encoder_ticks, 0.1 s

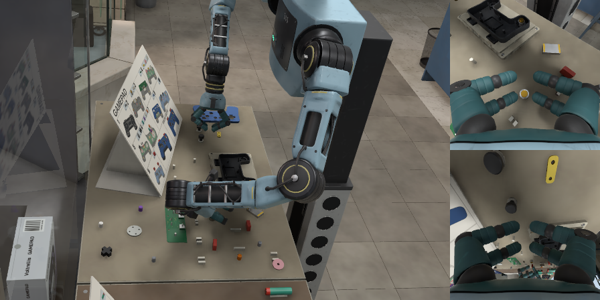R joints 63 64 -123 127 37 -38 -86, 251 -154 53, 6 34 -94, -99 16 0, 12, tips 19 -14 109, 19 14 109, -19 14 109, -19 -13 109. L joints 11 43 -41 84 88 -91 -29, 263 189 42, -57 -53 -63, -69 73 1, 20, tips 19 18 109, 19 -18 109, -19 -18 109, -19 19 109. Torso joints 892. Base. Camera 520 1326 1069, -18 -79 -58, -98 13 12
2766,2772,648,3497,2464,1621,1072,12,19,-14,109,19,14,109,-19,14,109,-19,-13,109,2168,2532,1587,3002,3054,1008,1713,20,19,18,109,19,-18,109,-19,-18,109,-19,19,109,892,0,0,2048

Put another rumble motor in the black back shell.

2766,2772,648,3497,2463,1621,1072,12,19,-14,109,19,14,109,-19,14,109,-19,-13,109,2142,2588,1577,3139,2949,1086,1800,18,19,17,109,19,-17,109,-19,-17,109,-19,17,109,891,0,0,2048
